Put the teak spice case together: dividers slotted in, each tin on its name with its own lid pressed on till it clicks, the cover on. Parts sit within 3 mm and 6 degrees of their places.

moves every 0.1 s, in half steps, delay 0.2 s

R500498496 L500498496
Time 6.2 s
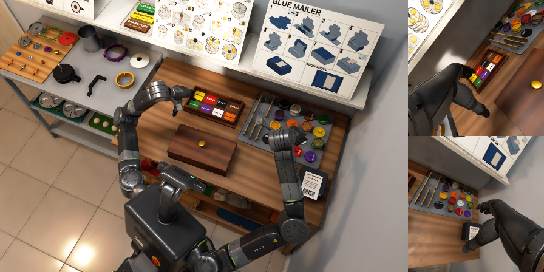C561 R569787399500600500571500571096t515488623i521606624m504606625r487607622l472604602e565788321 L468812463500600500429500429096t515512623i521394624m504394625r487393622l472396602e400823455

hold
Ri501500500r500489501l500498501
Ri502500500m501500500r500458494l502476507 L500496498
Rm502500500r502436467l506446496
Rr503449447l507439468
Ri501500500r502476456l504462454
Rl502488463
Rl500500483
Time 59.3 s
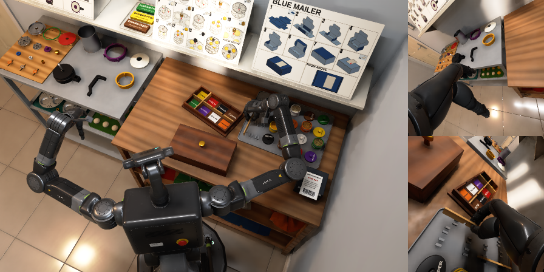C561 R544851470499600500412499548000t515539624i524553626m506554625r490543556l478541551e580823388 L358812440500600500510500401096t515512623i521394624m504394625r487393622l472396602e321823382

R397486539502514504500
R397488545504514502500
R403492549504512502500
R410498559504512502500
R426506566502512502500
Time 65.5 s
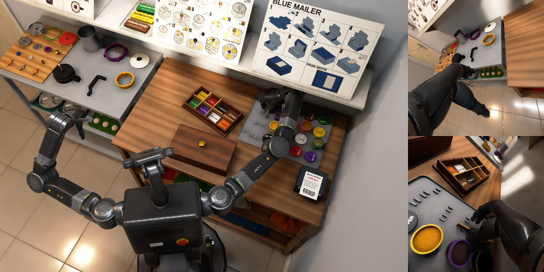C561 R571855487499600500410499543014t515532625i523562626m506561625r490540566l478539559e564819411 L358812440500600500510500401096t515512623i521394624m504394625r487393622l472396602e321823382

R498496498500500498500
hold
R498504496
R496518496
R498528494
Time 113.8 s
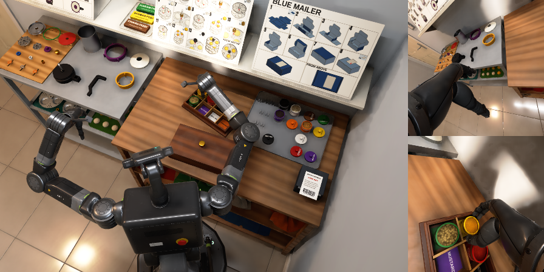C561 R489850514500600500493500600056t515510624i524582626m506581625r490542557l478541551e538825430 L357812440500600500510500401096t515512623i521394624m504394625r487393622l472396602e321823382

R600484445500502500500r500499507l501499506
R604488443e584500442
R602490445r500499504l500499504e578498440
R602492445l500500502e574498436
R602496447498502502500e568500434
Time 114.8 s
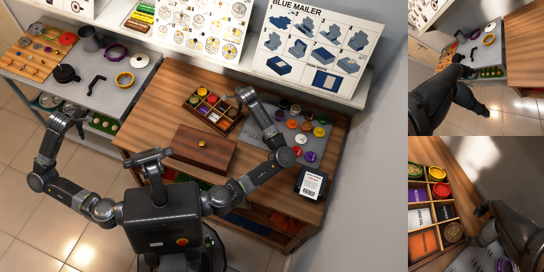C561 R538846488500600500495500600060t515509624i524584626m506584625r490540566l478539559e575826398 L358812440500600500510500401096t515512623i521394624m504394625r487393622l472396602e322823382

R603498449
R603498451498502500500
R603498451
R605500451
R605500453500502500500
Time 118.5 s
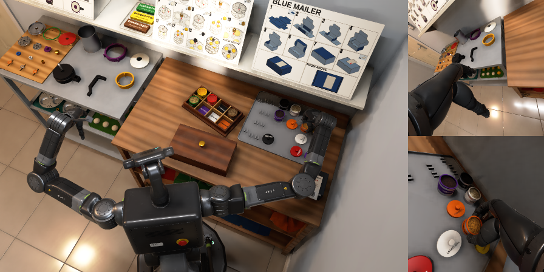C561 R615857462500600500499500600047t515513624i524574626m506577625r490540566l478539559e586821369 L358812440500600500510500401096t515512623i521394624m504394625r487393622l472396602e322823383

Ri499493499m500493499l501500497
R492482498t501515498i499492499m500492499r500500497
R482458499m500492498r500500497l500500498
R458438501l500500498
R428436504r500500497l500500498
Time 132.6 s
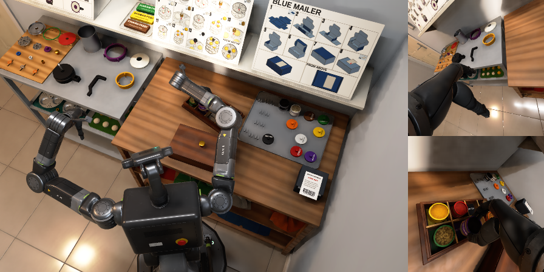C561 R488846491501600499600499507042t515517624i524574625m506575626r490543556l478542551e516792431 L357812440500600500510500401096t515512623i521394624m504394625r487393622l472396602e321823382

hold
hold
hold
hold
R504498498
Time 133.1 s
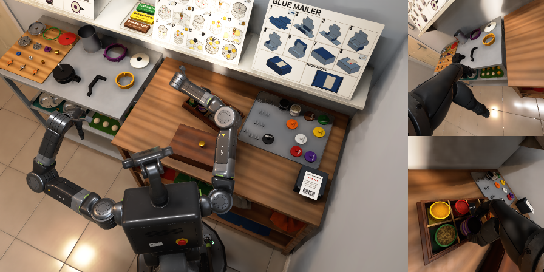C561 R488847492500600500600500507042t515517624i524574625m506575626r490543556l478542551e515792431 L357812440500600500510500401096t515512623i521394624m504394625r487393622l472396602e321823382

R506498498
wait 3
R502516498
R504534500502500502500
R504544500
R504538500
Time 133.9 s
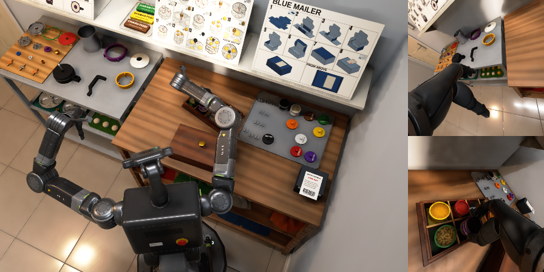C561 R489849492500600500600500507042t515517624i524574625m506575626r490543556l478542551e516794432 L357812440500600500510500401096t515512623i521394624m504394625r487393622l472396602e321823382

R502524498
hold
hold
hold
Rt501511498i500496499m500495498
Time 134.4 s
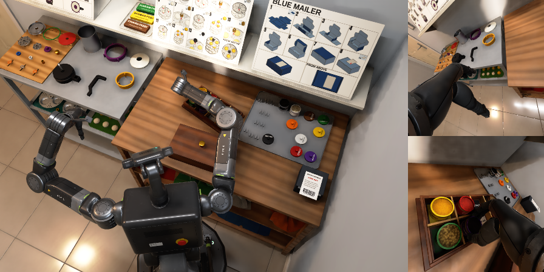C561 R489855492500600501600500507042t515517625i524574625m506575625r490543556l478542551e517796432 L357812440500600500510500401096t515512623i521394624m504394625r487393622l472396602e321823382

R502502498t500504500i500499500m500498500
R502500498t500499500i500501500m500501500
R502496498t500499500i500502500m500502500
R504480496t500499500i500502500m500502500
R512464490t500498500i500503500m500503500
R539460473t500495500i500506500m500506500r500499502l500499501e538468483
R565470458t500494500i500508500m500508500r501497503l501497503e561456470
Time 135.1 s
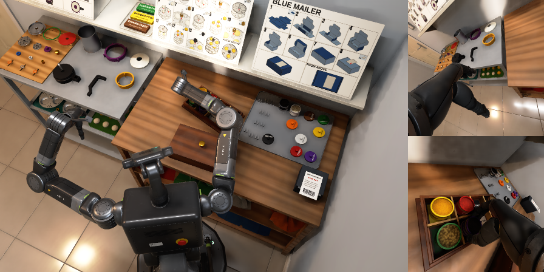C561 R489853492500600500600500507047t515514625i524576625m506577625r490543556l478542551e518795432 L357812440500600500510500401096t515512623i521394624m504394625r487393622l472396602e322823382

R590482447500502500500t500496500m500506500r500500505l500499504e583456458
R598488443r500499504l501498504
R604492441r500500506l501499505
R608496443498502500500r500499505l501499504
R607498449t500501500r500500504l500500504
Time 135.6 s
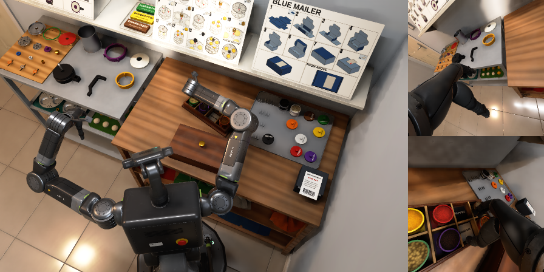C561 R507848481500600501600500507060t515509625i524584625m506585625r490541561l478540555e539787421 L358812440500600500510500401096t515512623i521394624m504394625r487393622l472396602e321823382

R609498451l500500502e586506440
R609498455500502498500
R609500457
R611502463500504500500
R615502469
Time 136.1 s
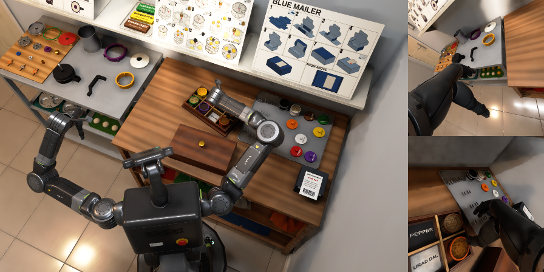C561 R534847468500600501600500505060t515509625i524584625m506585625r490540566l479539560e562790405 L358812440500600500510500401096t515512623i521394624m504394625r487393622l472396602e321823382

R617502475
R615502483
R616504491500502498500
R616504501e529544469
R614504515500502498500e519534481
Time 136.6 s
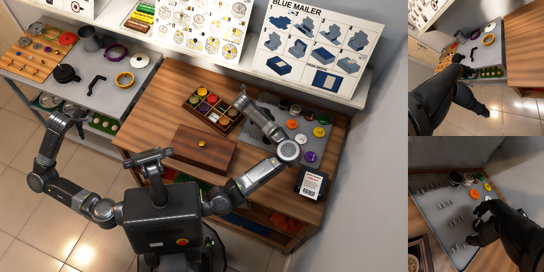C561 R563848462499600500600501504060t515509625i524584625m506585625r490540566l479539560e576800390 L358812440500600500510500401096t515512623i521394624m504394625r487393622l472396602e322823382

R611504529500502498500e506520498
R603504545500502498500
R596504561
R584502576502502498500
R572502586
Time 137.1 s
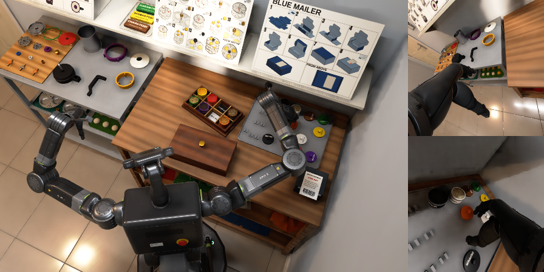C561 R590850468499600499600501502060t515509625i524584625m506585625r490540566l479539560e577805391 L358812440500600500510500401096t515512623i521394624m504394625r487393622l472396602e322823382

R550502577
R532500563
R513498536
R502496516
hold
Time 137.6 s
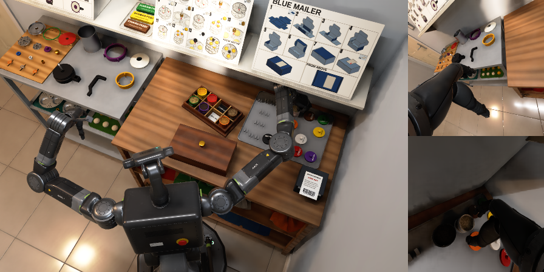C561 R606852486500600499600500501060t515509625i524584625m506585625r490540566l479539560e566804407 L358812440500600500510500401096t515512623i521394624m504394625r487393622l472396602e322823382

hold
hold
hold
R496498498500502500500
R494496498
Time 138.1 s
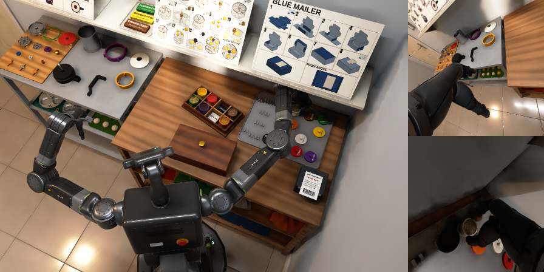C561 R606852487500600500600500501060t515509625i524584625m506585625r490540566l479539560e566804407 L358812440500600500510500401096t515512623i521394624m504394625r487393622l472396602e321823382

hold
R496496500
hold
hold
R498498498
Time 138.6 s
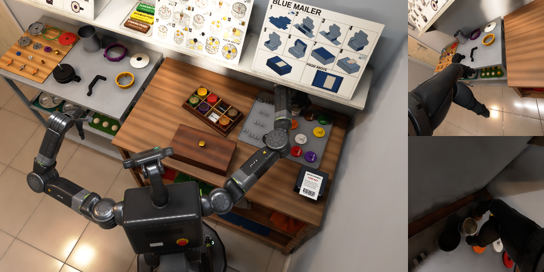C561 R605852487500600500600500501060t515509625i524584625m506585625r490540566l479539560e565804408 L358812440500600500510500401096t515512623i521394624m504394625r487393622l472396602e322823382

R498508496
R498520496500498500500
R498528498
R498524498
R498514498
hold
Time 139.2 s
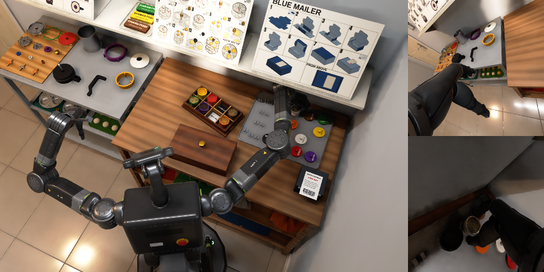C561 R605857487500600500600500501060t515509625i524584625m506585625r490540566l479539560e566806408 L358812440500600500510500401096t515512623i521394624m504394625r487393622l472396602e322823382

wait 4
R500496498
hold
hold
hold
Rt500504500i500495500m500495500
hold
Rt500504500i500495500m500495500
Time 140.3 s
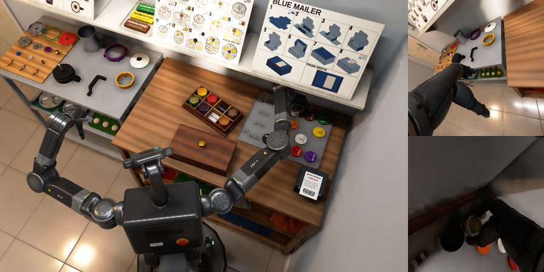C561 R605857487500600500600500501060t515509625i524584625m506585625r490540566l479539560e566806407 L358812440500600500510500401096t515512623i521394624m504394625r487393622l472396602e322823382

Rt500504500i500495500m500495500
Rt500504500i500495500m500495500
Rt500504500i500495500m500495500
Rt500499500i500495500m500495500
Rt500505499i499499500m500498499
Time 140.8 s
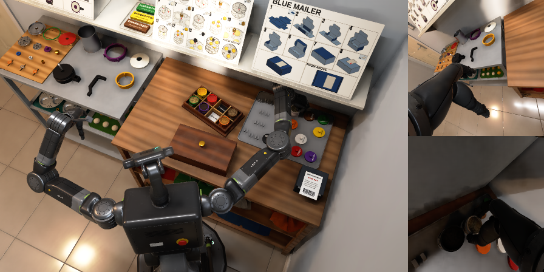C561 R605857487500600500600500501046t515515625i524576625m506576625r490540566l479539560e566806407 L358812440500600500510500401096t515512623i521394624m504394625r487393622l472396602e322823382

Rt501511499i499497500m500497499r500500497l500501498
Rt501517497i499496499m500496498l501500497
Rt501515498i500494499m500495499r500500497l501501497
Rt501515497i499492498m500492498r500500497l501501498
R500496496t501514498i499491499l501500498
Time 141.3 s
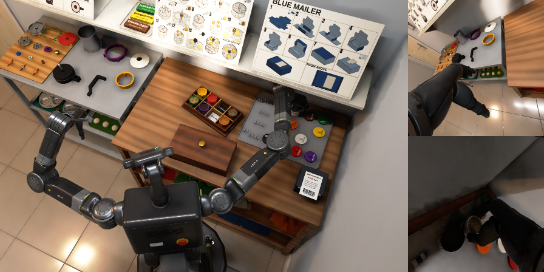C561 R605857487500600500600500501043t515517624i524575625m506576625r490540563l479540557e566806407 L358812440500600500510500401096t515512623i521394624m504394625r487393622l472396602e322823382

Rr500500497l500500498
Rl500500498
R496494498t500515498r500501497l500500498
R482484491
R465470481r500501498l500501498
R437464466
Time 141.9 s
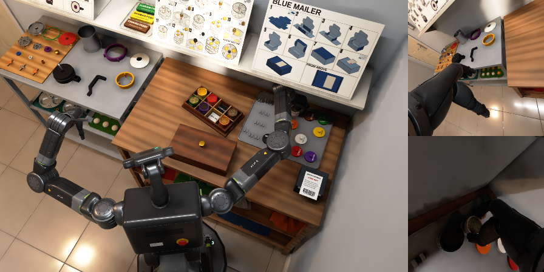C561 R605857487500600500600500501043t515516624i524574626m506575625r490541559l479540553e567806407 L358812440500600500510500401096t515512623i521394624m504394625r487393622l472396602e322823382

R413466456
R397472449500498500500t501516497r499501499l500501499
R391476449
R391480451e506488484
R389480451498498502500e500486494
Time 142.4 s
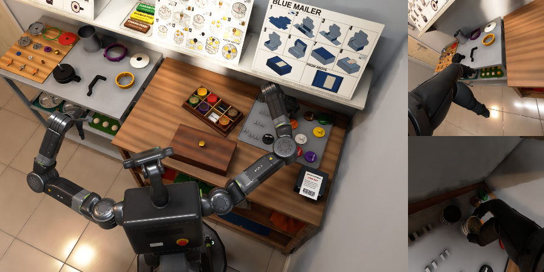C561 R588851479501600501600499502043t514516624i524574626m506575625r490542557l478541552e572804399 L358812440500600500510500401096t515512623i521394624m504394625r487393622l472396602e321823382

R387482451e494486504
R387482453e490486510
R387484457e481480519
R385484459498498500500e475468521
R385484461e463452527
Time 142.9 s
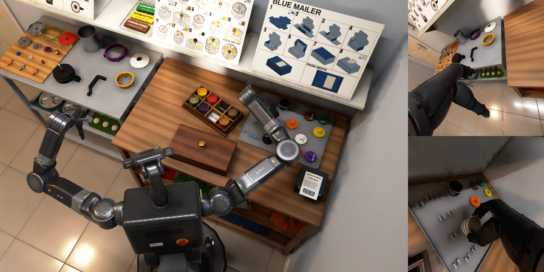C561 R561846468501600501600499503043t514517624i524574626m506575625r490542557l478542551e573801397 L358812440500600500510500401096t515512623i521394624m504394625r487393622l472396602e322823382

R383486461498498502500e453444531
R383484467e445446536
R383488471498498502500e435446540
R381488477e421442544
R380490487e411440541
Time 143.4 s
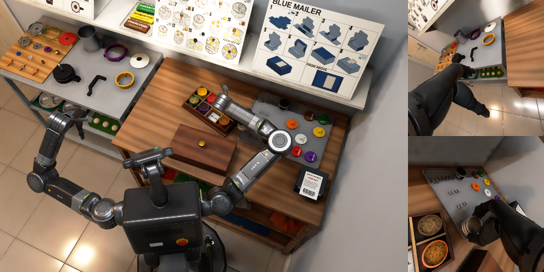C561 R530843458500600501600499505043t514517624i524574626m506575625r490542557l478542551e561788405 L358812440500600500510500401096t515512623i521394624m504394625r487393622l472396602e322823382

R382490505500498502500e399446543
R391496525e397466547
R420500556e411492547
R454504579e429510544
R489508596500498502500t502515497r500501499
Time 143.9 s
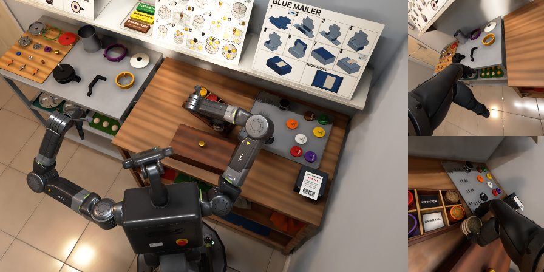C561 R502841460501600500600499506043t514517624i524574626m506575625r490542557l478542551e538778416 L357812440500600500510500401096t515512623i521394624m504394625r487393622l472396602e322823382

R515510592
R522518567
R517524534
R510516512
R506506502
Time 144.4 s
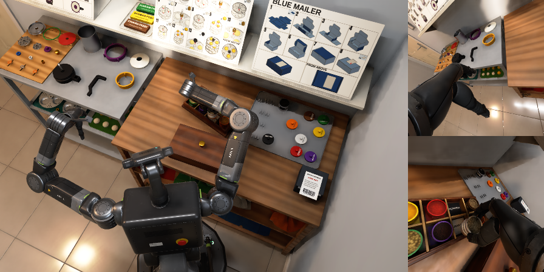C561 R500845480500600499600500507043t515517624i524574626m506575625r490543556l478542551e530783423 L358812440500600500510500401096t515512623i521394624m504394625r487393622l472396602e321823382

hold
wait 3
R504498500
hold
R504498498
hold
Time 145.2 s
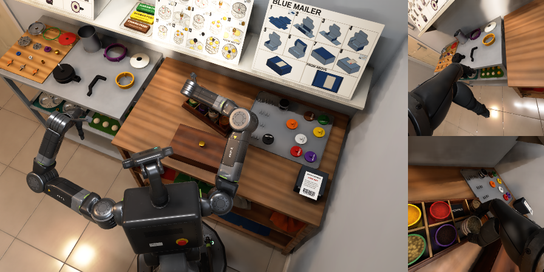C561 R501847481500600500600500507043t515517624i524574626m506575625r490543556l478542551e530784424 L357812440500600500510500401096t515512623i521394624m504394625r487393622l472396602e321823382

hold
R502498498
R502508498
R500524500
R500538500
R500540500e494516510
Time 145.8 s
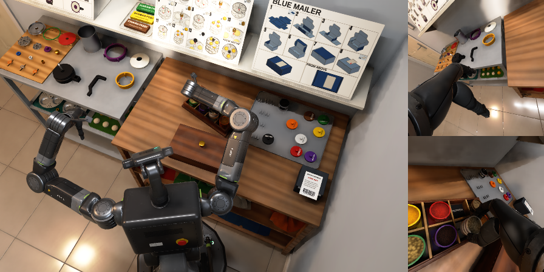C561 R501848481500600500600500507043t515517624i524574626m506575625r490543556l478542551e531784424 L357812440500600500510500401096t515512623i521394624m504394625r487393622l472396602e321823382

R502530498e494508506
R502514498e496502502
Re498502502
Rt500515498
hold
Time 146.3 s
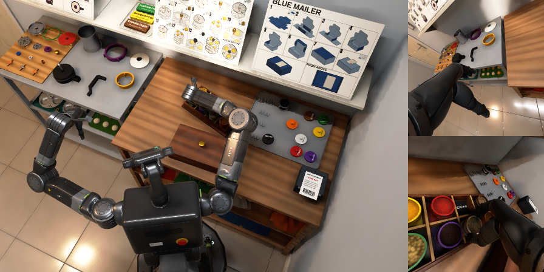C561 R501855481500600500600500507043t515517624i524574626m506575625r490543556l478542551e530787425 L357812440500600500510500401096t515512623i521394624m504394625r487393622l472396602e322823383

Rt500511499i500494499m500495499
Rt501504500i500498500m500498500
R502496498t501500500i500501500m500501500
R502494498t501499500i500502500m500501500
R502492498t500498500i500502500m500502500
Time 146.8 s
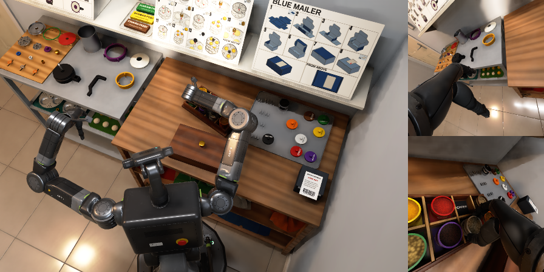C561 R501855481500600500600500507044t515516624i524575626m506575625r490543556l478542551e530787425 L357812440500600500510500401096t515512623i521394624m504394625r487393622l472396602e322823382

R504476496t500498500i500502500m500502500
R512462492t500495500i499507500m500506500r500499501l500499501
R537462477t500495500i500508500m500507500r500499502l500500503
R563472464r500498506l501498505
R589484455r500499504l500499503
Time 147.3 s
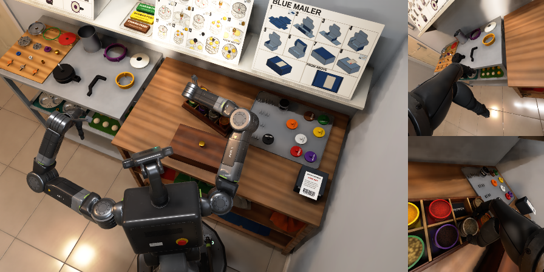C561 R503850480500600500600500507053t515512624i524580626m506580625r490542556l478541552e531785424 L357812440500600500510500401096t515512623i521394624m504394625r487393622l472396602e322823382

R601490453500502500500r500498504l501498505e586494446
R609496455r500498503
R609496461r500499503
R611500469500502498500l500500502
R613502477500504498500r500500502
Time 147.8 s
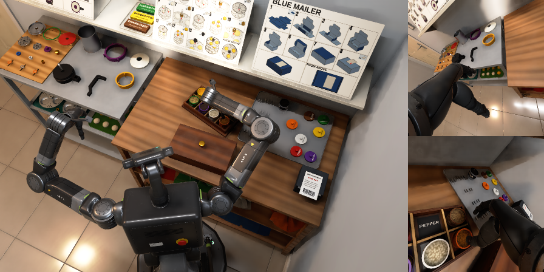C561 R528847469500600500600500506060t515509624i524585626m506584625r490539564l479539559e555784409 L358812440500600500510500401096t515512623i521394624m504394625r487393622l472396602e321823382

R614504485r500501502
R614504495e557546456
R614504509500502500500e547550465
R611506521e533546479
R607506537500502498500e514528494
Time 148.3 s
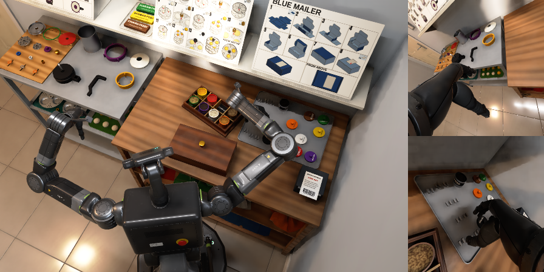C561 R556848466500600500600500504060t515509624i524585626m506584625r490540566l478539560e570795396 L358812440500600500510500401096t515512623i521394624m504394625r487393622l472396602e321823382

R601506549500502498500
R592504565e485514530
R584506574502502498500e473514547
R572504586502502498500e454512569
R561502590502502498500e440518580 Le500502500
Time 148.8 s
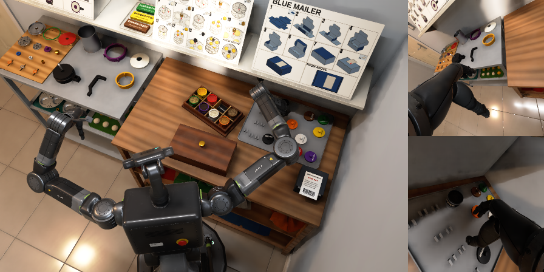C561 R581851479500600499600500503060t515509624i524585626m506584625r490540566l478539560e570800400 L358812440500600500510500401096t515512623i521394624m504394625r487393622l472396602e322823382

R544502579502502498500e436526578
R528502563e438522566
R513498536
hold
hold
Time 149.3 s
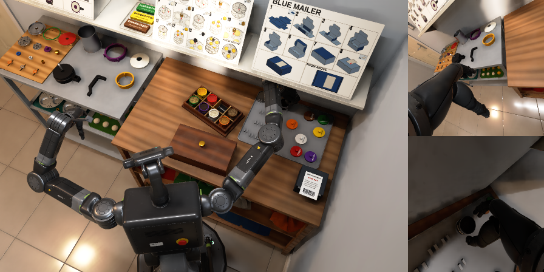C561 R593852496500600499600500501060t515509624i524585626m506584625r490540566l478539560e557804416 L358812440500600500510500401096t515512623i521394624m504394625r487393622l472396602e322823383

R496498498502500500500
hold
R496504500
R496514498
R496524498
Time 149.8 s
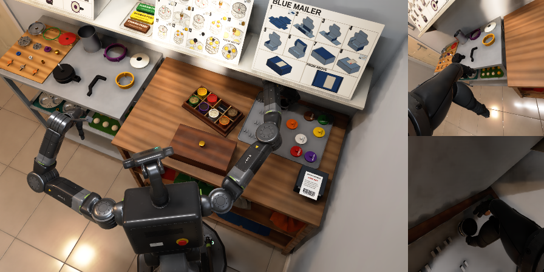C561 R593852496500600500600500501060t515509624i524585626m506584625r490540566l478539560e557804416 L358812440500600500510500401096t515512623i521394624m504394625r487393622l472396602e322823383

R500528496
R498520498
R498508498
hold
hold
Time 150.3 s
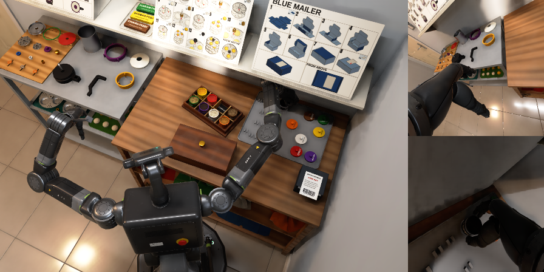C561 R592858496500600500600500501060t515509624i524585626m506584625r490540566l478539560e558807416 L358812440500600500510500401096t515512623i521394624m504394625r487393622l472396602e322823383

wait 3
R498496498
hold
hold
Rt500505500i500496500m500495500
hold
Rm500495500
Rt500504500i500495500m500495500
Rt500504500i500495500m500495500
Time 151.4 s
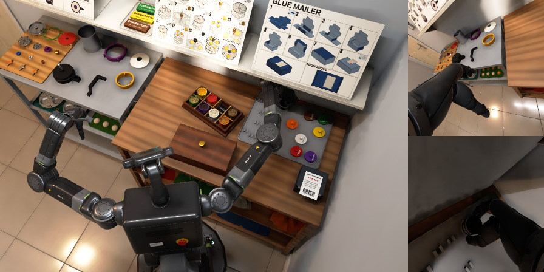C561 R592857496500600500600500501053t515513625i524581626m506580625r490540566l478539560e558807416 L358812440500600500510500401096t515512623i521394624m504394625r487393622l472396602e322823383

Rt500504500i500494500m500495500
Rt500499500i500494500m500499500
Ri500493500
Rt500504499i499498499m500498499
Rt501512499i499497499m500495499r500500498l501500498
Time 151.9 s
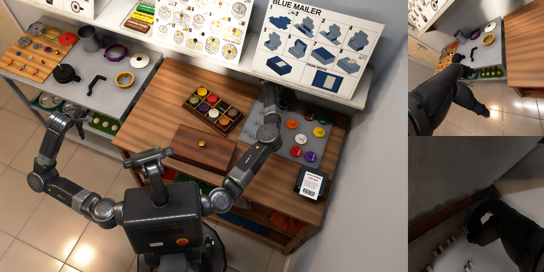C561 R592857496500600500600500501046t515514625i524575626m506576626r490540566l478539560e558807416 L358812440500600500510500401096t515512623i521394624m504394625r487393622l472396602e322823383

Rt501518497i499495498m500493498r500500497
Rt501516498l501501497
Rt501516498i499492499m500492498r500500497
R498496494t501515498r500500497l501500497
R489488476l500500498
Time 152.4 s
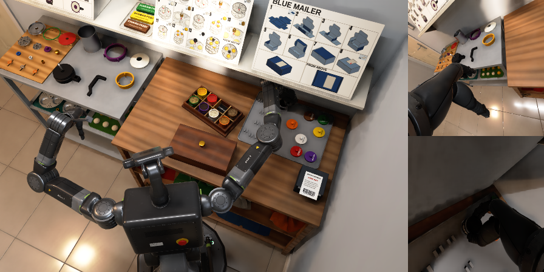C561 R592857496500600500600500501043t515516624i524575625m506575625r490540563l479540557e558807416 L358812440500600500510500401096t515512623i521394624m504394625r487393622l472396602e322823383

R477478453r500500497l500500498
R460470429l500500498
R444466412500498500500
R427466408r500501498l500501498e548484431
R414464416500498502500
